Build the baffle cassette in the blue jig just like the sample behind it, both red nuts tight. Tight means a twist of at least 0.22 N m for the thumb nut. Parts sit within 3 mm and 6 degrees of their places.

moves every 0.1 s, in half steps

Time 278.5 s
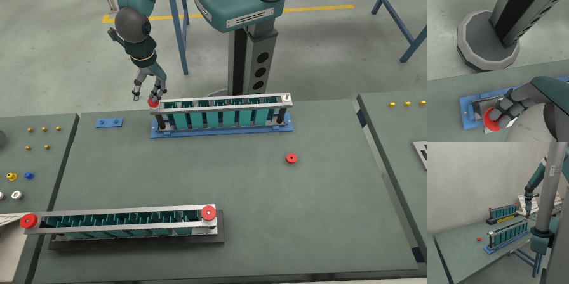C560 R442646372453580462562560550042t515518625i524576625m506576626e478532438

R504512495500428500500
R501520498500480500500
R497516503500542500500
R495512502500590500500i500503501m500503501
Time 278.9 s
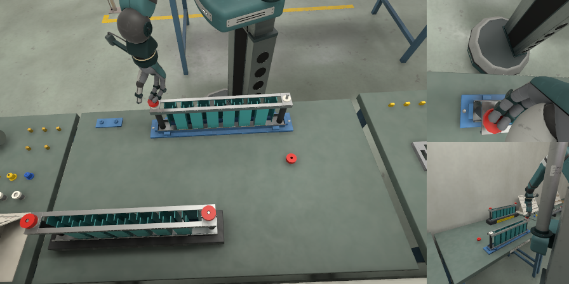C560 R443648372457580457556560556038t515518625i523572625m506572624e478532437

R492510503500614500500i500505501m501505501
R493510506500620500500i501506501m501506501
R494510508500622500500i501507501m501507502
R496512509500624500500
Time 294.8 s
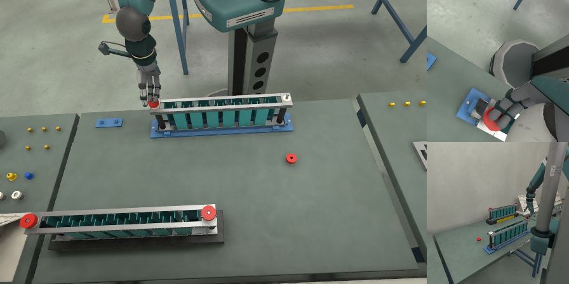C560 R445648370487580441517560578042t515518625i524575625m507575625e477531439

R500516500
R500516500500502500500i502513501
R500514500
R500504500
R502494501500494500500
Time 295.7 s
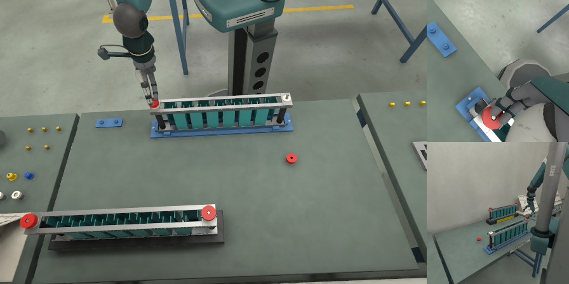C560 R447647370515580442480560578050t515518625i525583626m506584627e477530440

R505504504498386499500i500501500m500498500
R505504504498384499500i500499500m501495499
R505504504498384499500i500497500m501493499
R504504506498384499500i500496500
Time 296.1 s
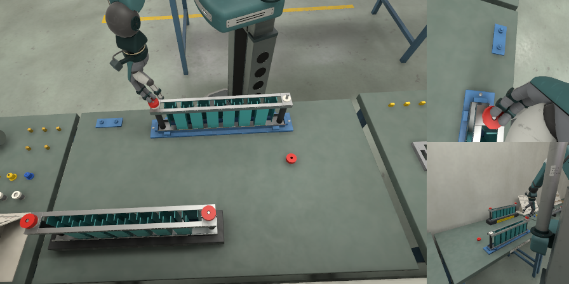C560 R450647372553580472430560538048t515518625i524582626m507579626e475531440

R502502510500384500500i500496499m500496499
R501500509500382500500i500497499
R498500510500382500500i500497500
R496500509500382500500i500498500
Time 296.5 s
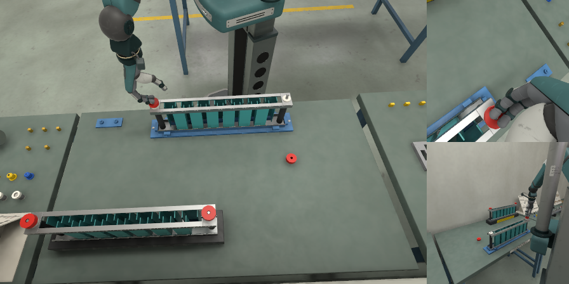C560 R450647376559580514422560482044t515518625i524578625m507576625e473533438

R494500508500380500500
R493500506498378499500
R491500505500378500500
R491500505500378500500
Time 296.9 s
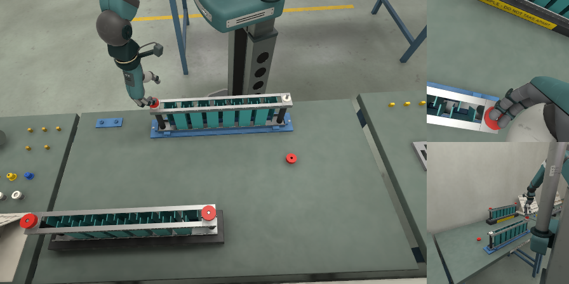C560 R447647379522580556471560426042t515518625i524576625m507576625e473535436

R490500502500376500500
R490500498500376500500
R491500496500376500500
R491500496500376500500
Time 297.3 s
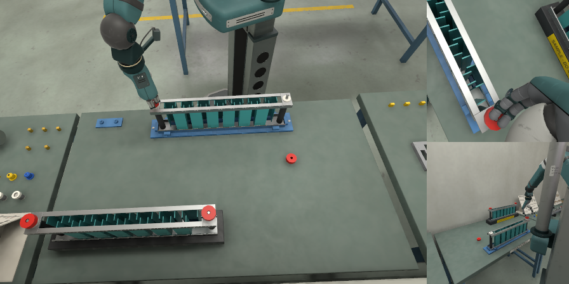C560 R443647379471580553539560430042t515518625i524576625m507576625e474536434

R493500495500376500500
R494500493500376500500
R498500490500378500500
R499500491500378500500
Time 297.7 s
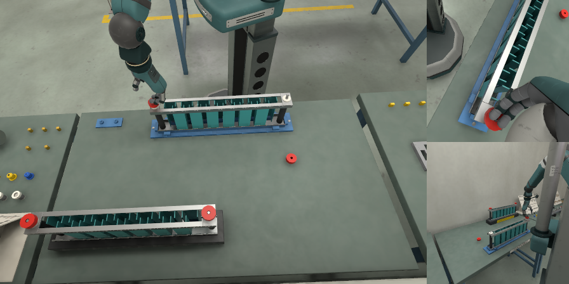C560 R441647376441580511579560486042t515518625i524576625m507576625e477534435

R501500492500380500500
R501502492500380500500
R504500491500382500500
R505502493500390500500
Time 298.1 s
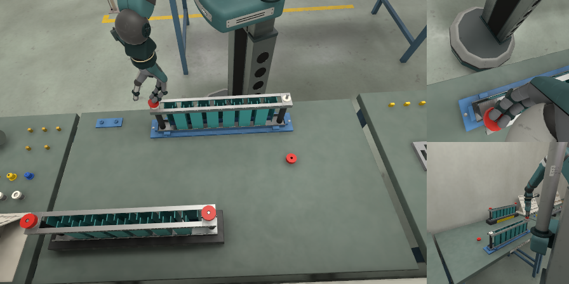C560 R442647372449580467567560543042t515518625i524576625m507576625e478532437

R503512497500428500500
R501520498500480500500
R499516502500542500500
R495512502500590500500
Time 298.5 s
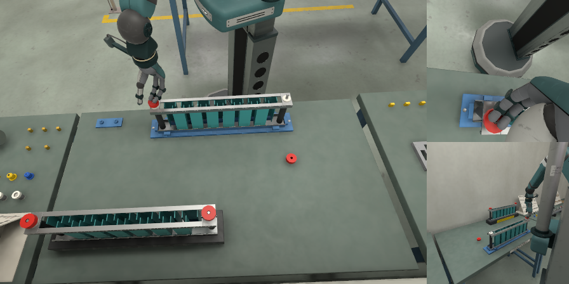C560 R443649372461580454551560561039t515518625i524572625m506572624e477532437

R494512504500614500500i500505501m500504502
R493510506500620500500i500506501m500505502
R493510506500622500500i500507501m500506502
R494510508500624500500i501508501m500507502
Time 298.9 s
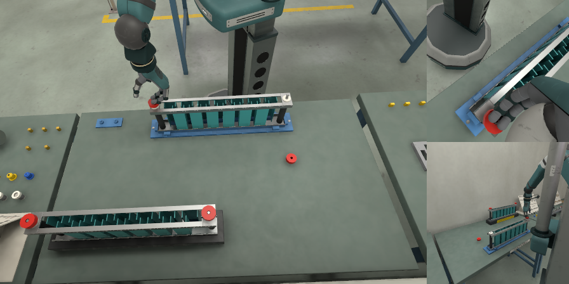C560 R442649374440580497580560505039t515518625i523572625m506572624e477535435

R498512510499626502500i501508501m500507502
R500512511499626502500i501509501m500508502
R502512510500626500500m500508503
R502512510500626500500i501510502m501508503
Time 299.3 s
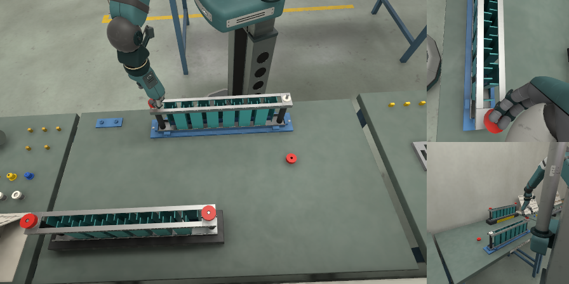C560 R443649378459580544555560442040t515518625i523573625m506573624e475536433

R505512509500626500500m501509503
R506512507501628498500i502510501
R507514505501628498500i502511500
R509514504503626499500m500508502
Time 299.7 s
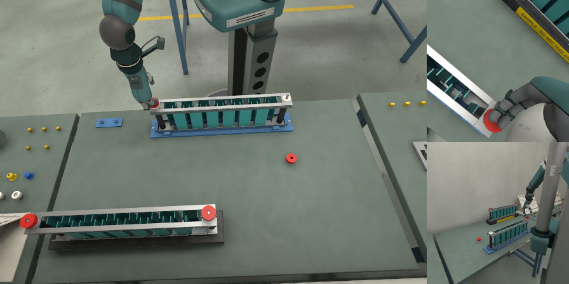C560 R446648379507581559489559420041t515518625i524574625m507574625e473536435

R508514501503624497500m500509502
R509514499503624497500i501511501
R508514497503624499500
R508514497503622499500m500510502
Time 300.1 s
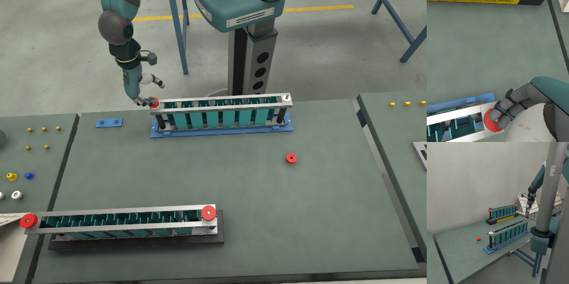C560 R449648377550581531432559456041t515518625i524575625m506575625e472534437

R504514495503622497500i501511501
R504516495503622497500
R502516494503620497500i501511501
R500516494503618499500
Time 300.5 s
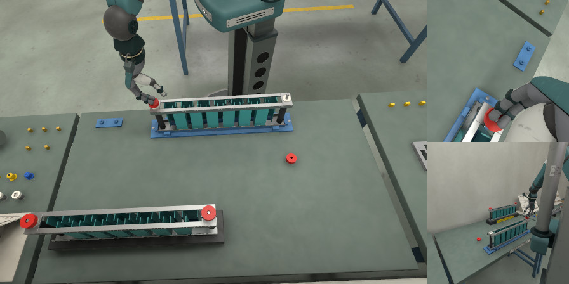C560 R450648373557580483423560521042t515518625i524575625m506575625e474532439

R500516496503618499500i502512500
R498516495501618498500m500510502
R498516495501618498500
R498516495503618499500
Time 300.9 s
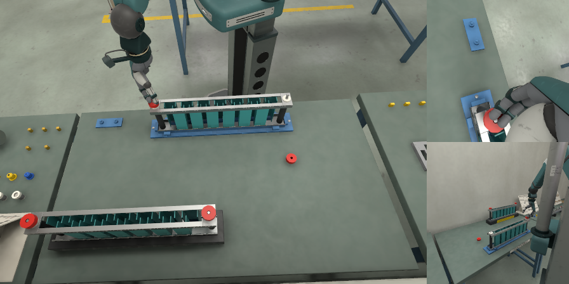C560 R447648371527579446463561570043t515518625i524576625m507577625e476531440

R497518497503618499500m500508503
R495518496501610498500i501511501
R497516497500572500500m499508503
hold
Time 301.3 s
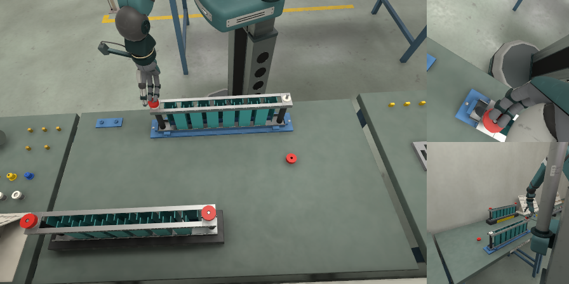C560 R444648371487580441517560578043t515518625i524576625m507577625e477531439

hold
R502518496m499507503
R502516496i501511500m499507502
R502504496
R502494494497496501500
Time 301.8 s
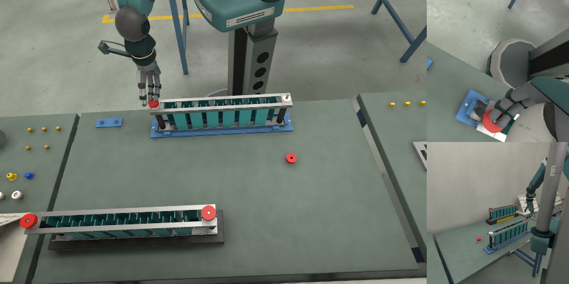C560 R444648371486580442519560578044t515518625i524577625m507577626e477531439

R505490498497464501500i500509501m499506502
R508494501500428500500i500505501m499502501
R506496502500408500500i499501500m500497499
R506500500500402500500i499498500m501494498
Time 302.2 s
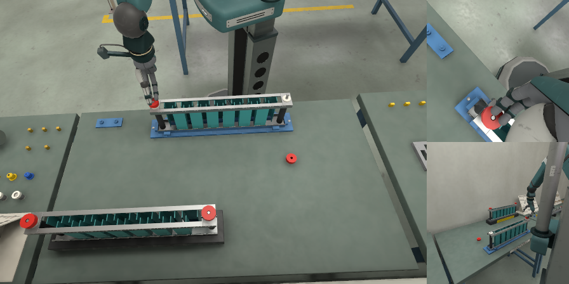C560 R447646370512580441485560579050t515518625i524585626m506582628e477530440

R506500502498402499500i500494500m501494498
R507500505498402499500i500492500
R506500507498402499500i500493499
R504500506500400500500
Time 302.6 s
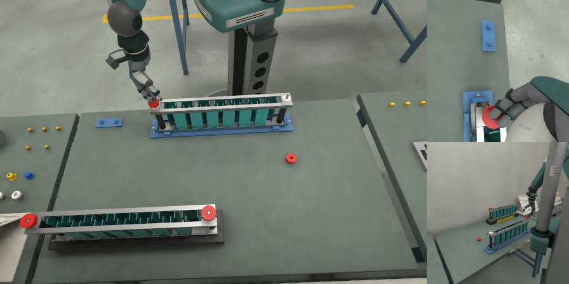C560 R449646372544580459442560555044t515518625i524578626m507576626e475530441

R504500506500400500500
R503500508497400501500
R503502508490398509500
R503502508480396517500
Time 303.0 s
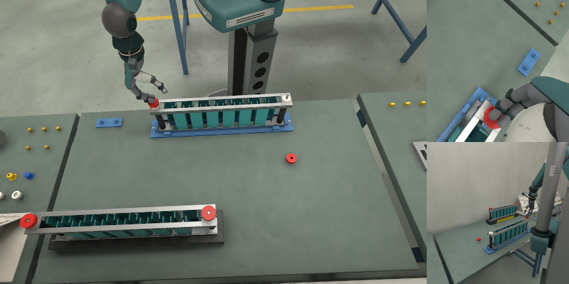C560 R450647375559581501419559494043t515518625i524576625m507576626e474531440

R503504508472398530500
R504506506468398539500
R505508504469398548500
R503510503470400557500
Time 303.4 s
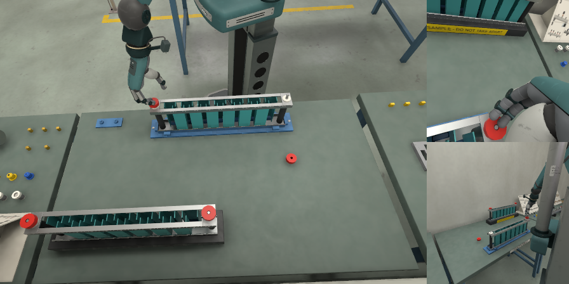C560 R450648376529594516437531429043t515518625i524576625m507576626e478526445

R500510500474402563500
R498510499479406569500
R497508497487412573500
R497508497495422569500
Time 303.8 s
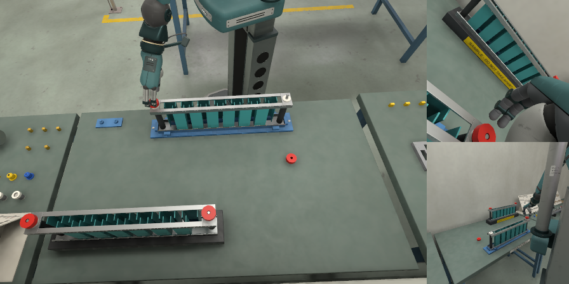C560 R448650376481598505483502402043t515518625i524576625m507576626e480525447

R497504497500450546500
R498502499500480520500
hold
R500500500
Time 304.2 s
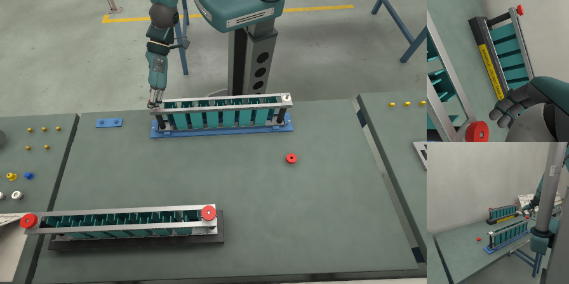C560 R446651375454589494513500401043t515518625i524576625m507576626e480525446

R500502500
R500512500
R500522500
R500526500
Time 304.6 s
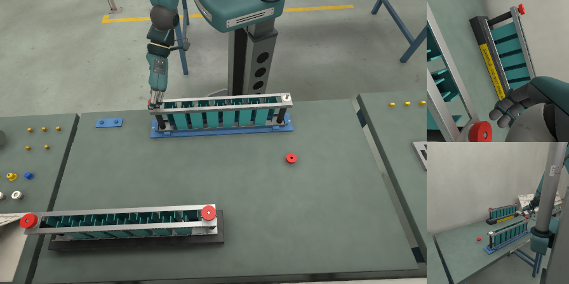C560 R446653375455589494512500401043t515518625i524576625m507576626e480526444

R500524500501502498500
R500514500
R500506500500500500500
hold
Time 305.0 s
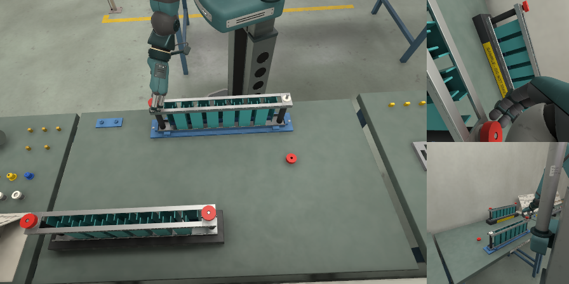C560 R446656375455589495512500401043t515518625i524576625m507576626e479528442

Rt500506500i500495500m500493500
Rt500512500i500488500m500487500
Rt500512500
Rt500504499i500499500m500498499
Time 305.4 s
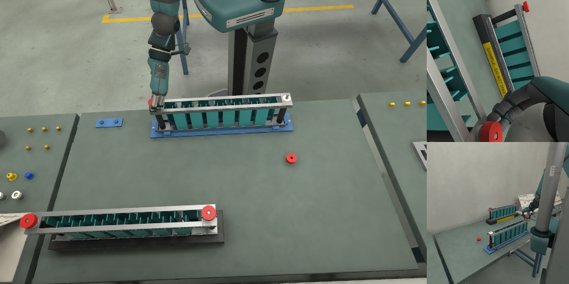C560 R446656375455589495512500401028t515525625i524569626m507569626e479528442

Rt501510497i499497499m499496497
Rt502521493i498492497m499491495
Rt503526490i498488496m499487494
Rt502524491
Rt503526491i499486496m500485495
hold
Rt502526491
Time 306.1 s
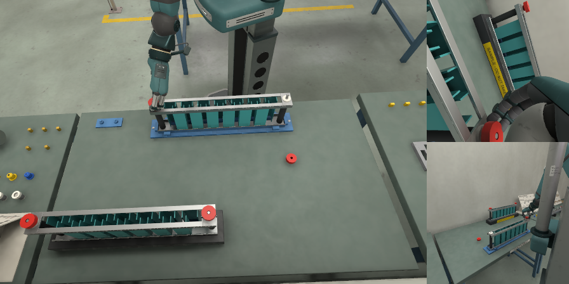C560 R446656375455589495512500401024t515528624i524567625m506568625e479528442

R499498502501502498500
R497498501500512489500
R496496498500522478500
R496496500500528474500
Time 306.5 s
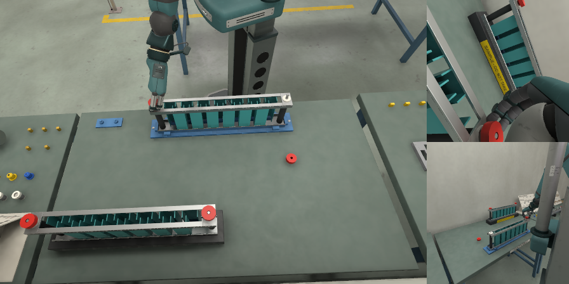C560 R446656375462592498504500400024t514528624i525567625m507568625e478528442

R494496500500530474500
R493498501499530476500
R493498501497530477500
R495498502495532476500
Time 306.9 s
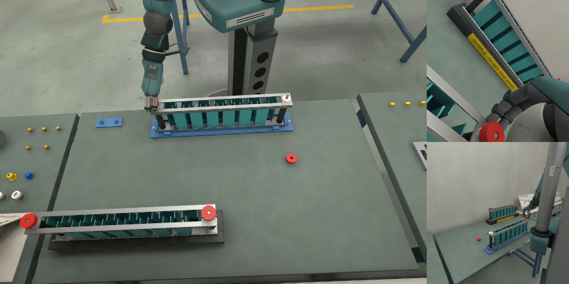C560 R446656375477597503486500401024t513528624i525566625m507568625e478528443

R494498504494532478500t505527491i497489497
R492498503494532478500
R491498505494532478500
R493500506491532479500t507527490
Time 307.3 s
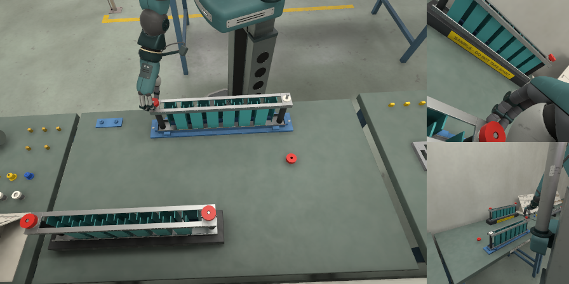C560 R446656375495600502462500407024t513528624i524566625m507568625e477528443

R493500506489532480500
R492500508489534480500
R492500508489534480500
R494500508489532480500
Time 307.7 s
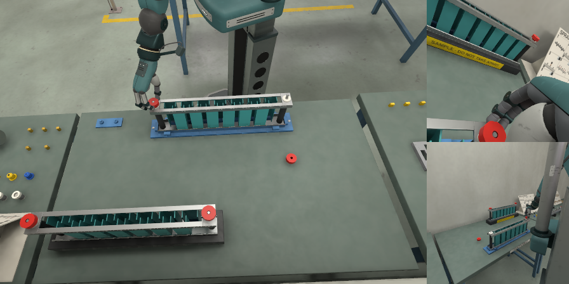C560 R446656375508600494442500418024t513528624i524566625m507568625e476528443

R494500508486532481500
R493500510484532482500
R493502510484532482500
R493502510481532483500t510526490i498488496m498484494
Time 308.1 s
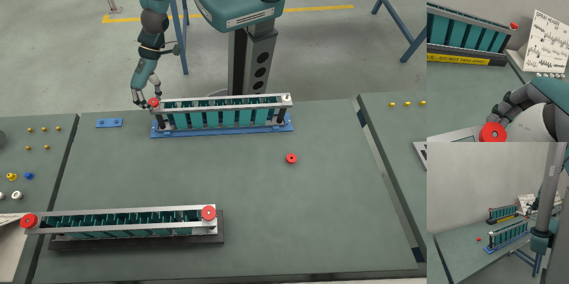C560 R446656375516597483428500431024t512528624i524566625m507569625e475528444

R493502510481530483500
R495502513478530484500
R495502511480528485500
R495502511487518490500
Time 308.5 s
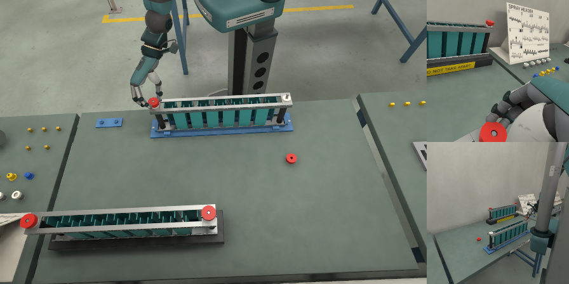C560 R446656375522591465416500446024t512529624i525566625m506569625e474529443

Rt511526491i496485495m500484495
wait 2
Rt505513497i499492498m500493498
Rt499500500i501500500m499500500
R499500502t500498500i501502500m499502500
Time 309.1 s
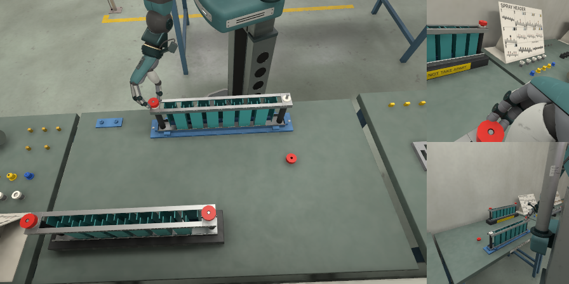C560 R445656376522589461413500451025t514528624i525568626m506567625e474529443

Rt500497500i500504500m500504500
Rt501491500i499507500m500508500
Ri499507500m501508500
Rt501494500i499503500m500503500
